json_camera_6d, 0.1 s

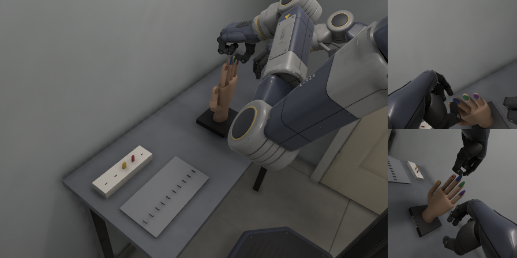R 220 -164 890, -36 65 67, -93 -27 -24, 30, tips 15 24 124, 24 69 125, 6 69 125, -10 40 66, -21 39 59. L 102 -195 790, -15 58 80, 81 54 -24, 7, tips 18 -31 106, 18 -61 108, 6 -43 70, -10 -41 62, -22 -40 56. Base. Camera 650, 9 -71 -69
{"right": {"position": [0.220, -0.164, 0.890], "rotation": [-0.025, 0.714, -0.700, -0.933, -0.268, -0.241], "gripper": 0.030, "thumb": [0.015, 0.024, 0.124], "index": [0.024, 0.069, 0.125], "middle": [0.006, 0.069, 0.125], "ring": [-0.010, 0.040, 0.066], "little": [-0.021, 0.039, 0.059]}, "left": {"position": [0.102, -0.195, 0.790], "rotation": [0.570, -0.610, 0.550, 0.808, 0.536, -0.244], "gripper": 0.007, "thumb": [0.018, -0.031, 0.106], "index": [0.018, -0.061, 0.108], "middle": [0.006, -0.043, 0.070], "ring": [-0.010, -0.041, 0.062], "little": [-0.022, -0.040, 0.056]}, "base": [0.000, 0.000, 0.000]}

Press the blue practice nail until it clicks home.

{"right": {"position": [0.220, -0.164, 0.890], "rotation": [-0.025, 0.714, -0.700, -0.933, -0.268, -0.241], "gripper": 0.030, "thumb": [0.015, 0.024, 0.124], "index": [0.024, 0.069, 0.125], "middle": [0.006, 0.070, 0.125], "ring": [-0.010, 0.040, 0.066], "little": [-0.021, 0.039, 0.059]}, "left": {"position": [0.108, -0.197, 0.784], "rotation": [0.570, -0.610, 0.550, 0.808, 0.536, -0.243], "gripper": 0.006, "thumb": [0.018, -0.032, 0.106], "index": [0.018, -0.063, 0.108], "middle": [0.006, -0.043, 0.073], "ring": [-0.010, -0.041, 0.065], "little": [-0.022, -0.040, 0.058]}, "base": [0.000, 0.000, 0.000]}
